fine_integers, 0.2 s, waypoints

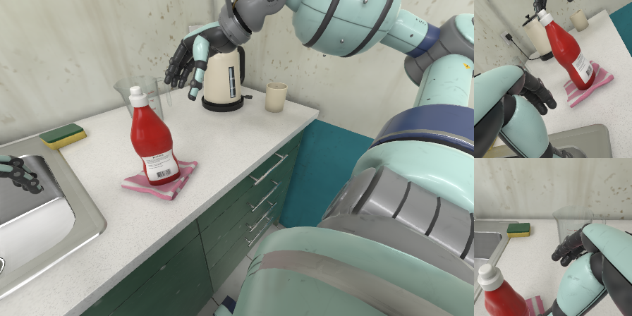R 449 -283 211, 10 58 -81, 99 -17 0, 86, tips 15 -4 125, 21 97 126, 4 98 126, -13 98 122. L 447 32 120, 9 -26 -96, -34 90 -27, 61, tips 15 -9 124, 21 -85 125, 4 -85 125, -12 -85 122. Camera 103 -64 348, 51 -58 -64, -75 -67 1
44913,-28258,21093,-20311,-17174,-6591,8573,1478,-352,12466,2059,9677,12579,358,9766,12571,-1294,9754,12164,44713,3240,11991,-5577,30151,-4212,6088,1543,-876,12438,2079,-8462,12546,387,-8467,12547,-1219,-8484,12183

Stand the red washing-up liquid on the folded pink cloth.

44720,-29845,22646,-20344,-17180,-6542,8576,1483,-345,12468,2062,9680,12577,363,9870,12567,-1291,9771,12162,44738,3277,11974,-5582,30149,-4206,6076,1531,-904,12438,2135,-8456,12594,342,-8436,12530,-1196,-8429,12189
